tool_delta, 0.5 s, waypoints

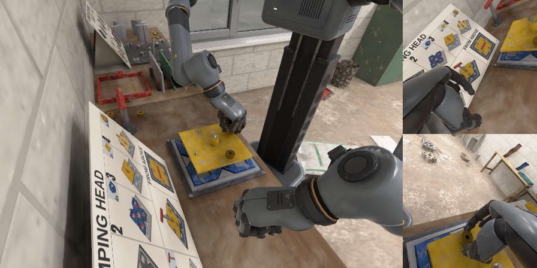R 104 460 542, -1 100 1, 85 2 -52, 9, tips 14 29 123, 25 64 124, 6 45 64, -13 42 57. L 114 409 202, 0 100 0, 97 0 -24, 24, tips 17 -19 124, 26 -74 125, 6 -44 75, -13 -41 66. Camera 1324, 2 66 75, 100 -2 0

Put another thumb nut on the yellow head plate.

R504500500499501583491t506516495i499485495m500500500r500500500 L500500500500500500501t500500500i500500500m500500500r500500500
